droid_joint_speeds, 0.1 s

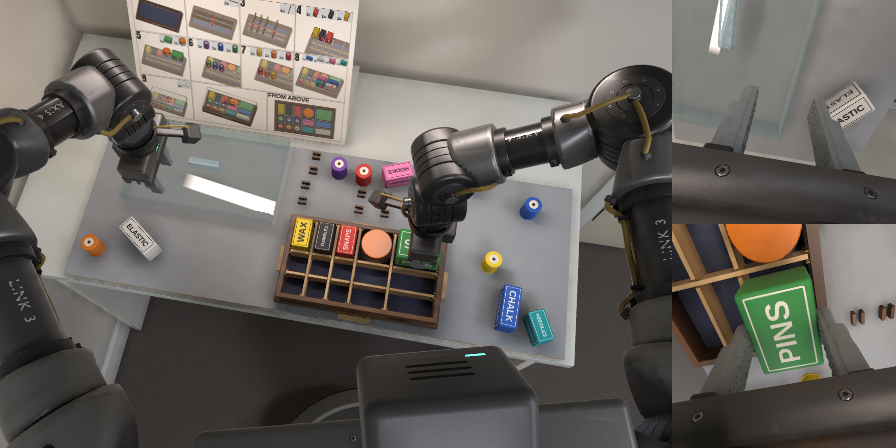R joints 87 12 -116 106 -65 -10 -74, 439 -103 87, 0 0 -100, 97 -24 0, 54. L joints 98 31 -129 78 -57 14 -145, 593 338 132, 0 0 -100, -97 24 0, 44. Torso joints 818. Base. Camera 103 57 1113, 35 -2 -93, -8 -100 -1

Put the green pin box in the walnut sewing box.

[-0.05, -0.01, -0.02, -0.05, 0.03, -0.03, -0.04, 0.56, 0.00, 0.00, 0.00, 0.00, 0.00, 0.00, 0.00, 0.60, 0.000, 0.000, 0.000, 0.00]
